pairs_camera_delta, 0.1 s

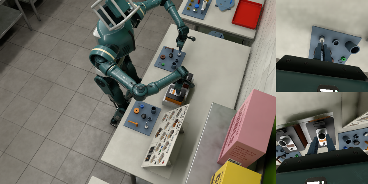R 277 -14 1756, 2 52 86, -40 79 -47, 26. L 340 -343 2052, 2 51 86, -41 79 -46, 7. Base. Camera 1679, -2 -51 -86

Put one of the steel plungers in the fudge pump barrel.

R: position x=-14 y=+5 z=-16 grip=+2 | L: position x=+0 y=-15 z=-30 rotation rx=-0.1 ry=-0.1 rz=+0.0 grip=-6
